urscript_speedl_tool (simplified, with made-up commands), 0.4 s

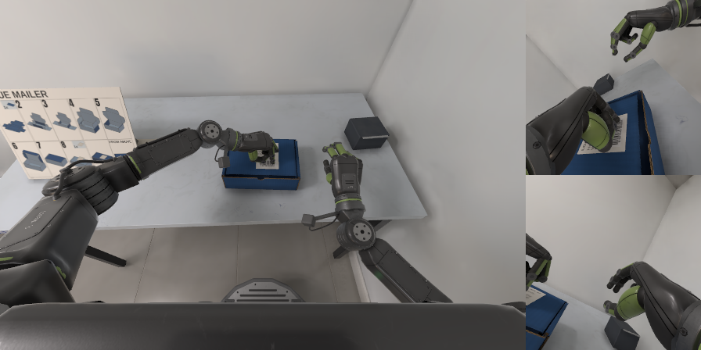R 182 440 368, -5 46 89, 3 -89 46, 23, tips 15 28 124, 24 66 126, 6 65 125, -10 40 66, -22 39 59. L 28 524 419, 42 91 1, -88 41 -26, 0, tips 21 -44 80, 17 -49 125, 6 -43 75, -10 -40 66, -23 -38 60. Base. Head 0 55. Camera 1418, 0 82 57, 100 0 0

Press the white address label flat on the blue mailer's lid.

right: speedl(in_tool([0.000, 0.000, -0.001, 0.00, 0.00, 0.00]), a=5)
right: rq_move(195)
right: set_thumb([0.000, 0.000, 0.000])
right: set_index([0.000, 0.000, 0.000])
right: set_middle([0.000, 0.000, 0.000])
right: set_ring([0.000, 0.000, 0.000])
right: set_little([0.000, 0.000, 0.000])
left: speedl(in_tool([-0.020, 0.074, -0.027, 0.00, 0.00, 0.00]), a=5)
left: rq_move(255)
left: set_thumb([0.000, 0.000, 0.000])
left: set_index([0.001, 0.002, -0.001])
left: set_middle([0.000, 0.000, 0.000])
left: set_ring([0.000, 0.000, 0.000])
left: set_little([0.000, 0.000, 0.000])
set_base([0.000, 0.000, 0.000])
set_head([0.00, 0.00])
